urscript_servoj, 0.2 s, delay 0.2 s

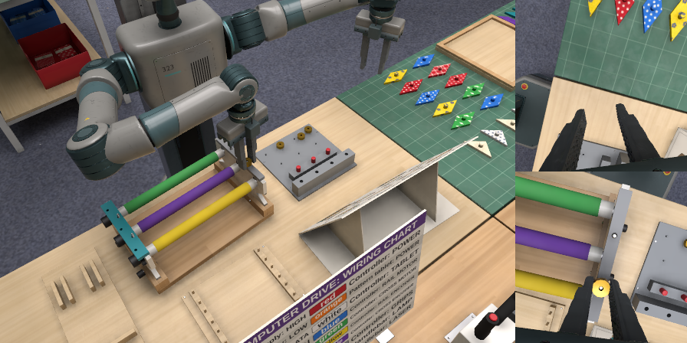R joints 106 17 -82 105 -72 97 -104, 503 0 1025, 0 0 -100, -25 97 0, 24. L joints 121 83 -89 117 110 -116 -21, 397 499 1060, 0 0 -100, 87 50 0, 45. Torso joints 599. Base. Camera 1224 -318 1902, -58 28 -76, 49 87 -6
servoj([1.8441, 0.2978, -1.4376, 1.8412, -1.2605, 1.7010, -1.8133]) # right
rq_move(208) # right
servoj([2.1183, 1.4418, -1.5501, 2.0427, 1.9140, -2.0322, -0.3677]) # left
rq_move(165) # left
set_torso([0.599])
set_base([0.000, 0.000, 0.0000])

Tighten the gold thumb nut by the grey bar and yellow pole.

servoj([1.8911, 0.3015, -1.4988, 1.8389, -1.2307, 1.6471, -1.2150]) # right
rq_move(218) # right
servoj([2.1169, 1.4426, -1.5508, 2.0432, 1.9126, -2.0306, -0.3686]) # left
set_base([0.000, 0.000, 0.0003])
